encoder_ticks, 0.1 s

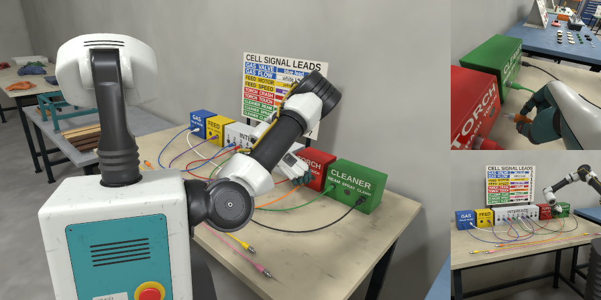R joints -25 132 91 -87 85 -1, 394 -545 62, 22 -45 -87, -90 -44 0, 2, tips 15 36 124, 18 59 126, 7 45 62, -10 43 56, -22 42 51. Torso joints 217. Base. Camera -412 -78 587, 89 -20 -42, -22 -98 1
1759,3550,3087,1060,3013,2040,2,15,36,124,18,59,126,7,45,62,-10,43,56,-22,42,51,217,0,0,2048

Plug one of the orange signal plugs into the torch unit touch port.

1741,3552,3067,1059,2999,2034,0,18,59,115,20,35,115,7,45,63,-10,43,56,-22,42,50,217,0,0,2048
